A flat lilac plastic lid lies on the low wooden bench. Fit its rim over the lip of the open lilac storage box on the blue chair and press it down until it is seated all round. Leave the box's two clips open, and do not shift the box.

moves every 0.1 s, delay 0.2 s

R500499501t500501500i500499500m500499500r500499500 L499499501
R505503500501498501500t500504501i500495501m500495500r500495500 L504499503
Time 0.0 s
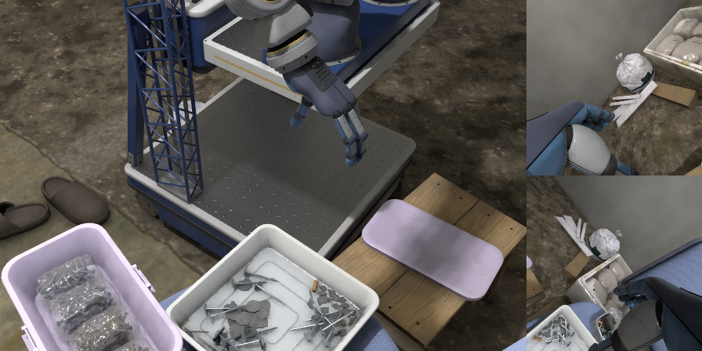C546 R522632393500600500580500440081t513490603i518589604m503589605r489590602e520534465 L628633442500600500420500560081t513510603i518411604m503411605r489410602e585535518

R513509499502494502500i500493501 L512499507
R522516499504490503500t500507501i500494501m500495500r500495500 L523499514
R530522500505486504500t500504501i500498500m500499500r500496500 L534499522
R538529502505482505500t500511502i500496501m500497500 L544499531
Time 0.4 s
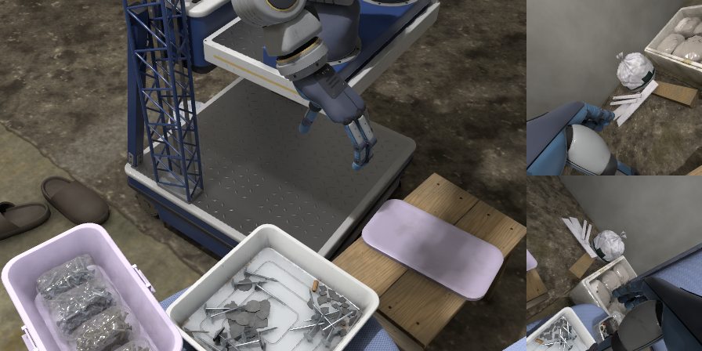C546 R526635393498600502583503445078t513493604i518583605m503585605r490585602e521534463 L631633444500600500420500560081t513510603i518411604m503411605r489410602e586535519

R543534504505480506500t500501500i500501500m500499500r500498500 L550499540
R542534508505480506500t500509501i500495501m500497500 L547499544
R536530511504481506500t501517500i500490501m500494500 L540499543
R531527513503483505500t500496499i500502499m500499500 L535499541
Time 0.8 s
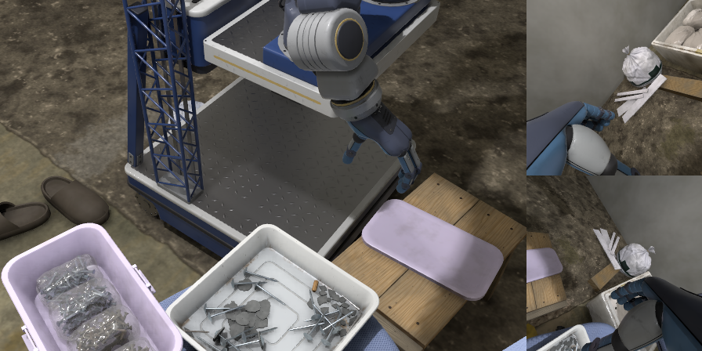C546 R543649394488599509594514470069t513500606i518581606m503583605r490582602e524539452 L651633458500600500420500560081t513510603i518411604m503411605r489410602e592535524

R530527515503483505500t500491499i500505499 L531499542
R530528517502483505500m500502500 L528499544e514502529
R531529519502482505500t500495499 L526499546
R532532524502480506500 L523499546
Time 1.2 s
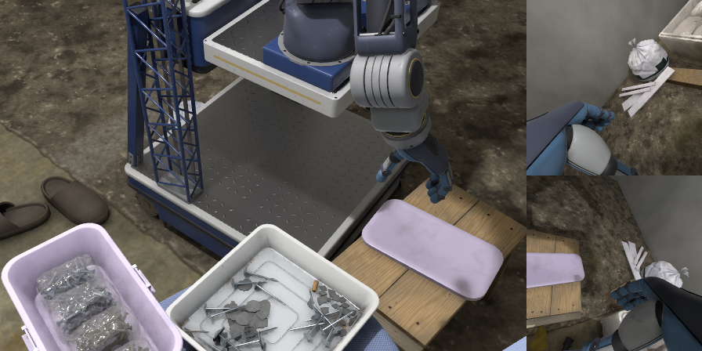C546 R557661400477597510597523497067t513500605i518580606m503581605r490581602e531544442 L666633475500600500420500560081t513510603i518411604m503411605r489410602e600536535

R533535529501478506500 L519499545
R531538534500477506500 L514500536
R528540538499476506500 L508500526e506506526
R524542540498475506500 L504499514e503504517
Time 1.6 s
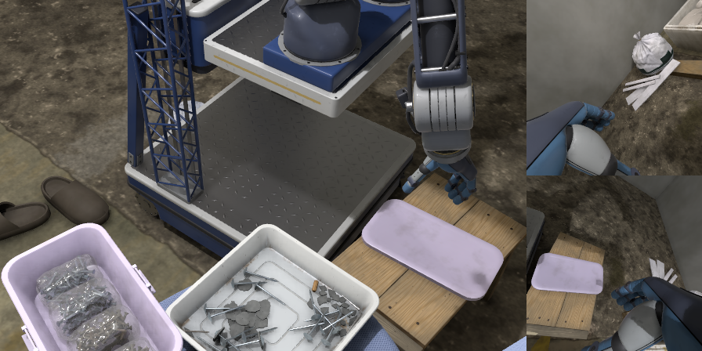C546 R571676410467594503591531527071t513498605i518581606m503581605r490581602e543552433 L675633494500600500420500560081t513510603i518411604m503411605r489410602e605537550

R522542541497475505500
R519542542497475505500
R517542543497475505500
R514543543496475504500
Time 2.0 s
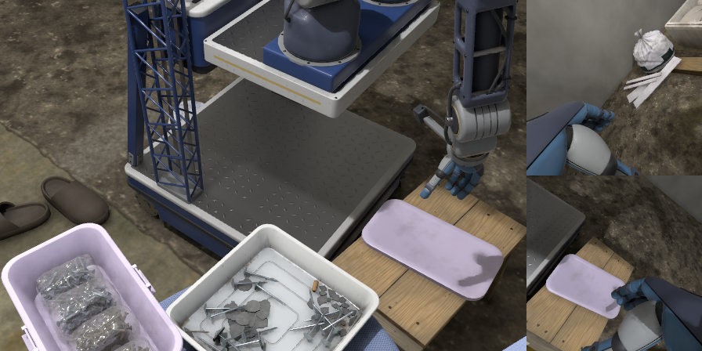C546 R581695427460591487572540557071t513498605i518581606m503581605r490581602e561563429 L677633499500600500420500560081t513510603i518411604m503411605r489410602e606539558

R510543544495475502500 L499499501
R505543545494474501500
R501543546493474500500
R497542546493474499500
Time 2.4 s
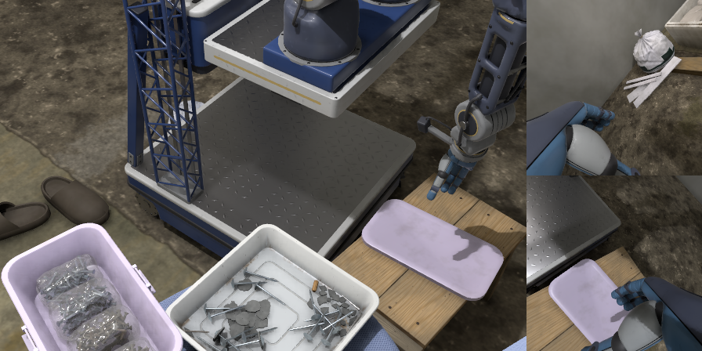C546 R587714445464587466544547576071t513498605i518581606m503581605r490581602e584578433 L677633499500600500420500560081t513510603i518411604m503411605r489410602e606539557

R494541546493474498500e543549539
R492540545494475497500 L499499500
R489538543494475497500
R487534540494477496500
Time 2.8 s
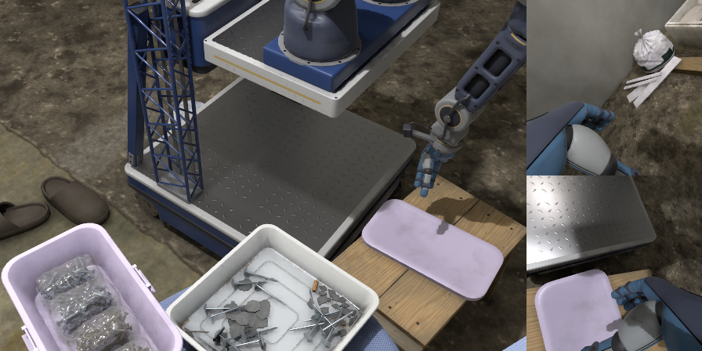C546 R586732464483583447513556582071t513498605i518581606m503581605r490581602e605598448 L677633499500600500420500560081t513510603i518411604m503411605r489410602e606539557

R487528535494480496500
R488522527496484496500
R490516520497488497500
R494509512498493498500e502515515
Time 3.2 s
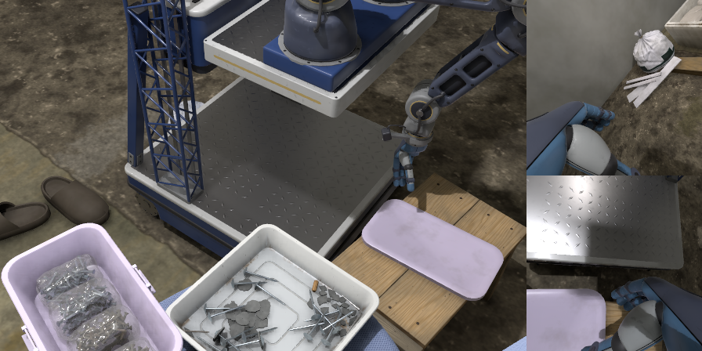C546 R582746480506578438489563577071t513498605i518581606m503581605r490581602e617619471 L677633499500600500420500560081t513510603i518411604m503411605r489410602e606539557

Re500506503
hold
hold
hold
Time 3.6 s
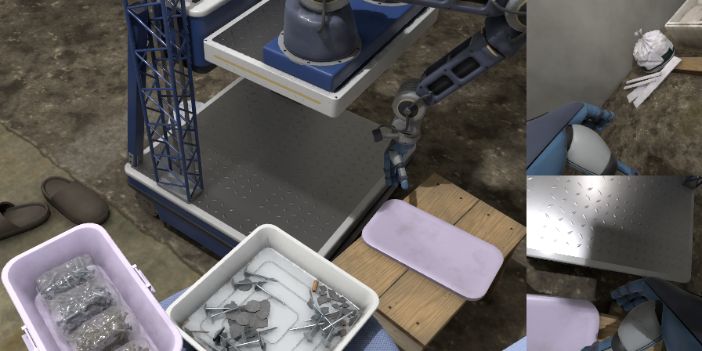C546 R580750484513576437484565575071t513498605i518581606m503581605r490581602e618627479 L677633499500600500420500560081t513510603i518411604m503411605r489410602e606539557

hold
hold
L499498500
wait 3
R499509501
R499518501
